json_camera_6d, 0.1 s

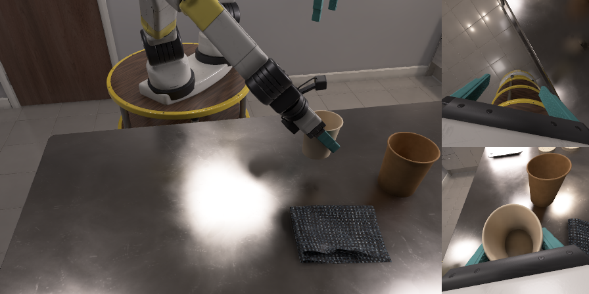R 263 -27 892, 63 41 66, 35 61 -72, 77. L 323 -422 1084, 1 76 65, -60 52 -61, 110. Camera 1577, -1 -76 -65
{"right": {"position": [0.263, -0.027, 0.892], "rotation": [0.693, -0.679, -0.240, 0.347, 0.607, -0.715], "gripper": 0.077}, "left": {"position": [0.323, -0.422, 1.084], "rotation": [0.800, 0.386, -0.459, -0.600, 0.521, -0.607], "gripper": 0.110}}

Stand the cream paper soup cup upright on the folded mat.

{"right": {"position": [0.274, 0.006, 0.850], "rotation": [0.714, -0.639, -0.287, 0.265, 0.626, -0.734], "gripper": 0.075}, "left": {"position": [0.323, -0.422, 1.084], "rotation": [0.800, 0.386, -0.459, -0.600, 0.521, -0.607], "gripper": 0.110}}
